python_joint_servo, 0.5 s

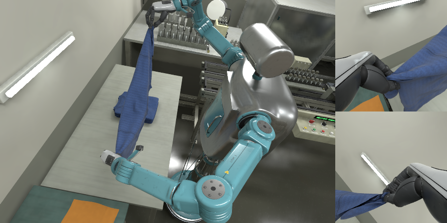R joints 105 44 -55 101 68 -87 38, 502 -190 849, 39 8 -92, 88 24 40, 0, tips 12 37 125, 22 48 125, 5 51 124. L joints 98 62 -119 87 127 -25 1, 531 302 470, -3 -49 -87, -99 13 -4, 0, tips 16 -37 126, 22 -52 126, 5 -45 125. Torso joints 620. Base. Camera 342 680 1219, 1 -69 -73, -98 -15 13
right.servo_j([1.838, 0.760, -0.967, 1.770, 1.193, -1.520, 0.668])
right.gripper.move(0.000)
right.move_thumb(0.012, 0.037, 0.125)
right.move_index(0.022, 0.048, 0.125)
right.move_middle(0.005, 0.051, 0.124)
left.servo_j([1.714, 1.090, -2.081, 1.511, 2.213, -0.436, 0.014])
left.gripper.move(0.000)
left.move_thumb(0.016, -0.037, 0.126)
left.move_index(0.022, -0.052, 0.126)
left.move_middle(0.005, -0.045, 0.125)
torso.move(0.620)
base.move(0.000, 0.000, 0.000)

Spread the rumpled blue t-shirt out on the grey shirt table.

right.servo_j([1.942, 0.593, -1.009, 1.846, 1.033, -1.564, 0.910])
right.move_thumb(0.019, 0.068, 0.110)
right.move_index(0.018, 0.029, 0.115)
right.move_middle(0.005, 0.043, 0.120)
left.servo_j([1.255, 1.032, -1.768, 1.446, 2.487, -0.298, -0.266])
left.move_thumb(0.019, -0.070, 0.110)
left.move_index(0.018, -0.030, 0.116)
left.move_middle(0.005, -0.037, 0.120)
torso.move(0.622)
